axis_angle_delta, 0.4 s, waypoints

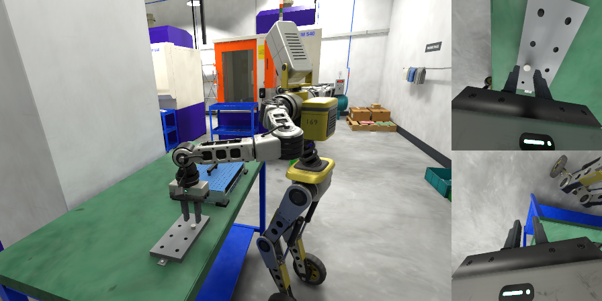R 300 -385 147, 0 0 -100, -68 73 0, 24. L 104 639 57, 0 0 -100, 95 32 0, 30. Base. Camera -376 1051 478, 60 -74 -32, -79 -61 -5

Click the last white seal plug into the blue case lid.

right position: 0.0 0.0 0.0
left position: 0.1 0.0 -2.6; rotation: 0.99 -0.06 -0.10 0.3
base: 0.0 0.0 0.0
